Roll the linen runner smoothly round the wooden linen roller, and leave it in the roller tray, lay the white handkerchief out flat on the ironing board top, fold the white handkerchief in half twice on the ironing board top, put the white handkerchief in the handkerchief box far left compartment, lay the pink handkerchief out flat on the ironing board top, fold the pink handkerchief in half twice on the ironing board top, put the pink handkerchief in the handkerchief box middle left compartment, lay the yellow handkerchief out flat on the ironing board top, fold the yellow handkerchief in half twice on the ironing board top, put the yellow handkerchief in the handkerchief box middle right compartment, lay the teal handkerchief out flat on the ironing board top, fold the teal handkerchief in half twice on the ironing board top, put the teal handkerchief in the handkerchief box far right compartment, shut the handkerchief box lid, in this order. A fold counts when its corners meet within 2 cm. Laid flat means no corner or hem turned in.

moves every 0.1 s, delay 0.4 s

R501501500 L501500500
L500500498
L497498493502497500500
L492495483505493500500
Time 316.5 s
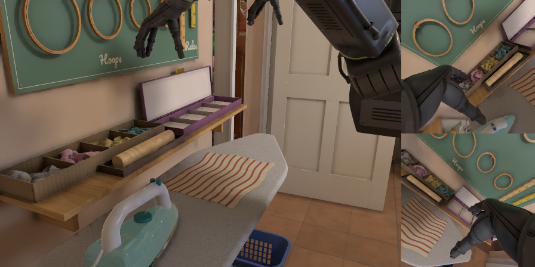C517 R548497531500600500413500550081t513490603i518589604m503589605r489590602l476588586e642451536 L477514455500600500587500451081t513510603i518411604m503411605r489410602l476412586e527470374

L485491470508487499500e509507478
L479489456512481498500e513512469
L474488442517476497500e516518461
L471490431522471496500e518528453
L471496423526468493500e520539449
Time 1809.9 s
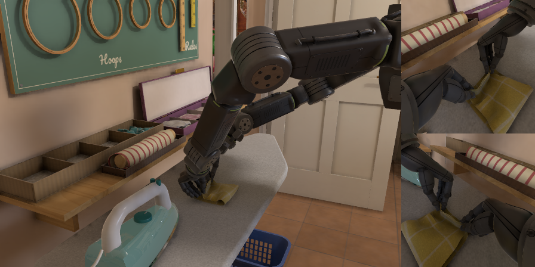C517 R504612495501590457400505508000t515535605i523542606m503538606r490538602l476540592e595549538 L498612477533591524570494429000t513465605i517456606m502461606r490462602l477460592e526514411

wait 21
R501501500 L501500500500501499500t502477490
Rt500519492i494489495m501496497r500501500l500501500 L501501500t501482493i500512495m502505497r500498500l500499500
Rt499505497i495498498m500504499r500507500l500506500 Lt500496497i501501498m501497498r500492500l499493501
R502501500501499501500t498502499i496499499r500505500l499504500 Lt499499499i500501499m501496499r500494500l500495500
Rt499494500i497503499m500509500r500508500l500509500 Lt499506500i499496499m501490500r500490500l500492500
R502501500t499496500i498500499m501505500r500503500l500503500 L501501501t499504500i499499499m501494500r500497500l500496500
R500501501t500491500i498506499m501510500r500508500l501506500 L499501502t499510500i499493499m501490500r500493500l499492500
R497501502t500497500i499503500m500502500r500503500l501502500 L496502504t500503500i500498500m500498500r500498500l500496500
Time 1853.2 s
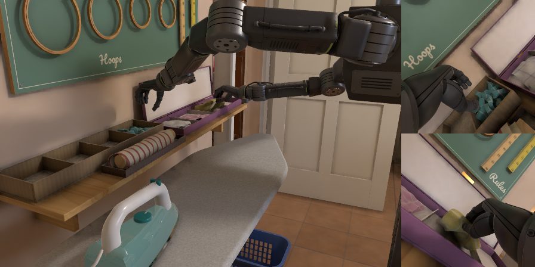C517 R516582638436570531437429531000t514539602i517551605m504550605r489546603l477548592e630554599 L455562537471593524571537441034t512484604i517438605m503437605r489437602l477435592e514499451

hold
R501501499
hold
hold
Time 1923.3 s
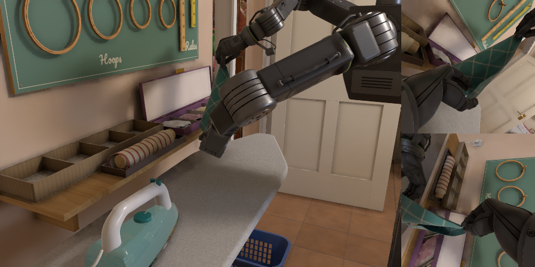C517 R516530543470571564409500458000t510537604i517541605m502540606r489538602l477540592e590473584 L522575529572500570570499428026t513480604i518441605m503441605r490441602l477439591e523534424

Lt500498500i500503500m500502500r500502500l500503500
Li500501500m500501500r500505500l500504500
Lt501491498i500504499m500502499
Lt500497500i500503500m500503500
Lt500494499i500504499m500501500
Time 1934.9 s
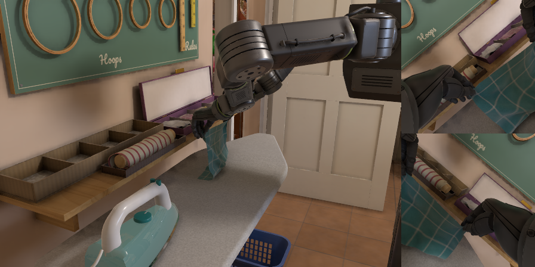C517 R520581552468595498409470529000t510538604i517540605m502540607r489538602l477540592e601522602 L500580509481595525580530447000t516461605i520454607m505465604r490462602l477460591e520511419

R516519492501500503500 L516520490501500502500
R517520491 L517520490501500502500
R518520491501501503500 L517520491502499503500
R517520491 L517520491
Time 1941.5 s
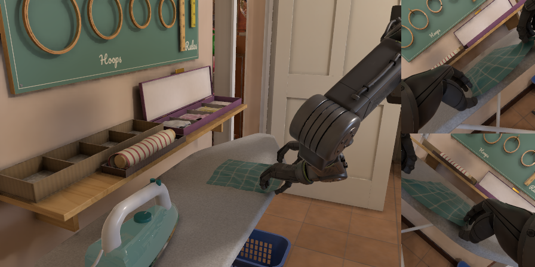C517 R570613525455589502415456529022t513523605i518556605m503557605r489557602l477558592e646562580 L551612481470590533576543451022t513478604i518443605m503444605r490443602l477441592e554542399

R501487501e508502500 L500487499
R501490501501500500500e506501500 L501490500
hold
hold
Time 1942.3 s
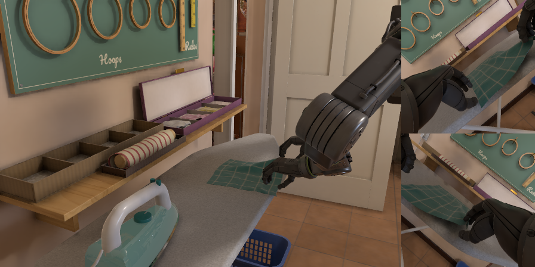C517 R572609525455589503415456529022t513522605i518556605m503557605r489557602l477558592e652564580 L552607480470590533576543451022t513478604i518443605m503444605r490443602l477441592e556541395

R503506502500500499500t500497500i500502500m500502500r500502500l500503500
R505510504500500497500i500503500
R506514506500500496500t500495500i500504500m500504500r500504500l500505500
R507514506500500496500t500498500i500502500m500502500r500502500l500502500
R507514506501499496500t500496500i500504500m500505500r500504500l500504500
R508513505501499496500t500498500i500502500m500502500r500502500l500502500
R508512504t500493500i500507500m500507500r500507500l501507500
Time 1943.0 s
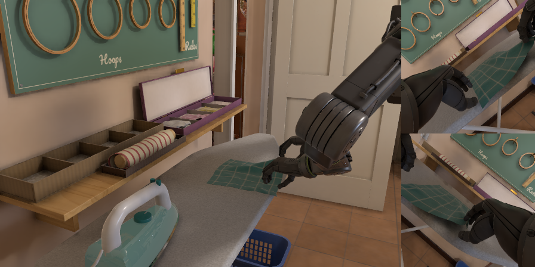C517 R572610526456590503414457529026t513520605i518559605m503559605r489559602l477561592e653563580 L552607480470590533576543451022t513478604i518443605m503444605r490443602l477441592e556541395

R509512504500500498500t500498500i500502500m500501500r500502500l500502500
R510511503t500493500i500506500m500506500r500506500l500506500
R511510502500500499500t500498500i500501500m500501500r500501500l500501500
R510508501t500493500i500507500m500507500r500507500l500507500
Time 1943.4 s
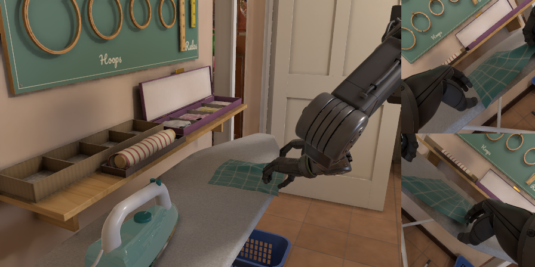C517 R574613528460591503413460528033t512517605i518562605m503563605r489563602l476564592e654563580 L552607480470590533576543451022t513478604i518443605m503444605r490443602l477441592e556541395

R510506501t500499500i500502500m500501500r500502500l500501500
R509504502t500494500i500506500m500506500r500506500l500505499
R509502503t500498500i500502500m500502500r501502500l500501500e504497504
R508501504t500492500i499507500m500507500r501507500l501505499e504496505
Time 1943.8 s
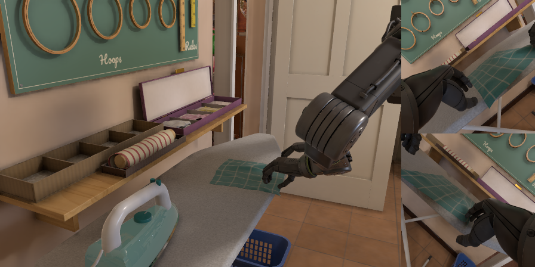C517 R577617529461592503412462528044t512511605i518567605m503567605r489568602l477570592e656563581 L552607480470590533576543451022t513478604i518443605m503444605r490443602l477441592e556541395

R508501506t500497500i499502500m500503500r500503500l501502500e504495505
R507500507t500492500i500507500m500507500r500507500l500506498
R506499508t500492500i500508500m500508500r500508500l499507497
hold
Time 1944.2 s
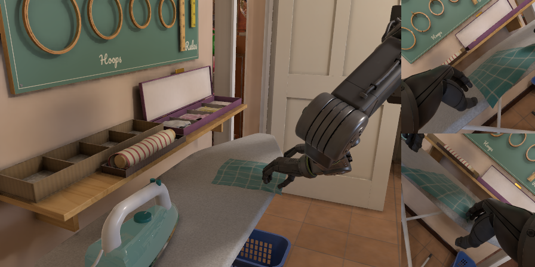C517 R579618529462592503412462527053t512507605i518572605m503572605r489573602l476575592e658563581 L552607480470590533576543451022t513478604i518443605m503444605r490443602l477441592e556541395

hold
hold
hold
Rt501500500
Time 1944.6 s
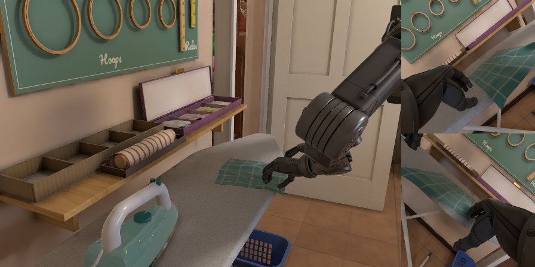C517 R581618531462592503412462528069t512499605i518580605m503580605r490580603l477580590e659561583 L552607480470590533576543451022t513478604i518443605m503444605r490443602l477441592e556541395

Rt515509501i501507498m500503500
Rt540531495i502518492m500512499r499507498l500502499
Rt549554481i503527485m500529493r498519494l497505497
Rt532569465i504529479m501537485r497526489l493514489
Rt498565461m501531483r497526486l492515488
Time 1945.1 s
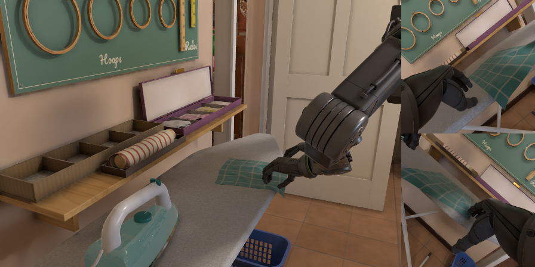C517 R582618532462592503412462527076t513495605i518584605m503583605r490584603l476583588e660561583 L552607480470590533576543451022t513478604i518443605m503444605r490443602l477441592e556541395

Rt483543474m501514490r497518486l493514487
Rt488517489m500504496r499506495l497505495
Rt494504499i501497503m500496503r500499501l499502498
Rt495494508i501489511m500457517r501479513l500492506
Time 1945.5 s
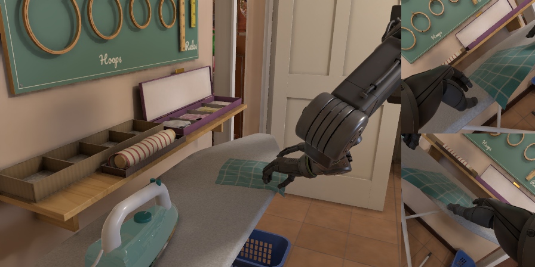C517 R582618532462592503412462527041t564566576i522617585m504622593r487610592l470595580e660561583 L552607480470590533576543451022t513478604i518443605m503444605r490443602l477441592e556541395

Rt489489513i502483514m500417499r504434508l505461514
Rt482484513i502481513m501418465r506418475l512434495
Rt483487508m502451451r505439453l513441469
Rt487493503i500492504m501487467l513470460
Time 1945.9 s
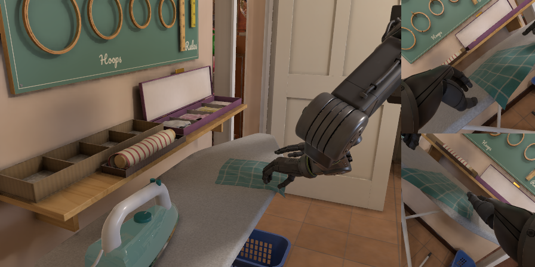C517 R582618532462592503412462527024t550584565i523618584m504623592r486616588l467601574e660561583 L552607480470590533576543451022t513478604i518443605m503444605r490443602l477441592e556541395

Rt494498499i499494503m500499489l506494476
Rt498498500i499495503m500500494r500500494l501501491
R500499501t500497501r500501495l500500496 L499500500i500499500m500499500r500499500l500499500
R493493504499500498500t501497501 L492498505499500500500
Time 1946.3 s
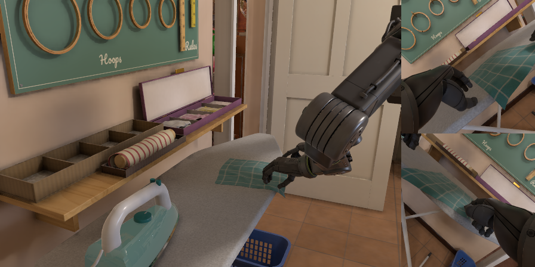C517 R582618532462592503412462527000t531569579i525598599m505534563r492531563l480532563e660561583 L552607480470590533576543451022t513478604i518443605m503444605r490443602l477441592e556541395

R486485508499500497500 L483496510498500500500t500502500i500498500m500498500r500498500l500498500
R477480511498500495500 L476494514498500499500r500499500
R472478512497500494500t499500500 L472494516497500498500t500502500i500498500m500498500r500498500l500498500
R470479512497500494500e477485511 L471495517497500498500
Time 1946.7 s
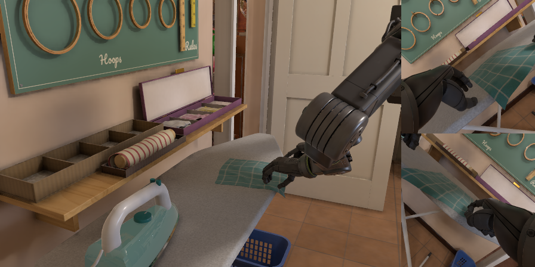C517 R582617532462592503412462527000t527566579i524593602m505533554r492531551l482531547e660561583 L552607480470590533576543451023t513478604i518443605m503443605r490442602l477441592e555541395

R470482512497499494500 L470496519497501499500t500502500i500498500m500498500r500498500l500498500
R469487512497499494500 L469498519497501499500
R468491513497499494500 L467498519497501499500e487493516
R466496515497499494500 L465499520e487494518
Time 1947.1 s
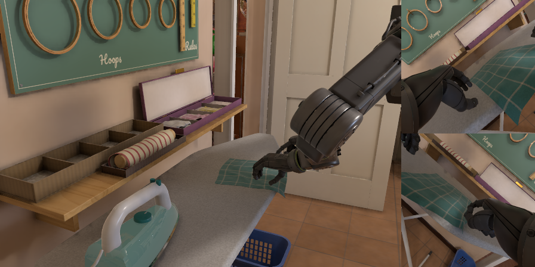C517 R574611536467594501410468528000t527565580i524592602m505533554r492531549l482531546e655557587 L544605485471591530577541450027t513480604i518441605m503441605r490440602l477439592e553539398

R463500516497500493500 L463501522e487495521
R459505518497500493500 L461503525e487499524
R456508519497499493500 L460505527e488501526
R457511517497499493500 L461506528e489503528
